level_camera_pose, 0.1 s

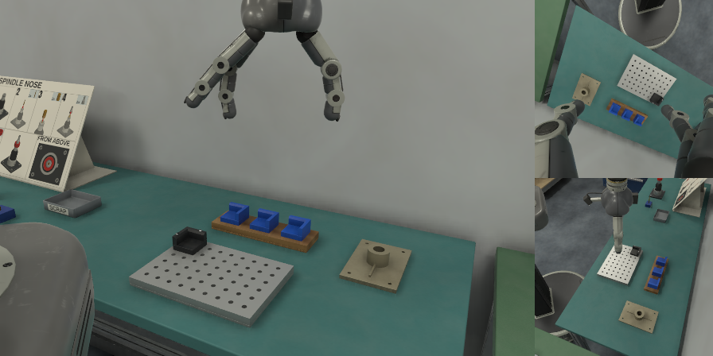R 19 128 647, 0 100 0, -100 0 4, 131, tips 0 -79 176, 30 125 157, 0 75 178, -30 125 157. Base. Camera 453, 0 35 94, 100 -1 0
R505532412500600500400500504131t500500500i500500500m500500500r500500500 B500500500

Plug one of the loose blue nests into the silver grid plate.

R507539419500600500407500536116t500507500m500488500
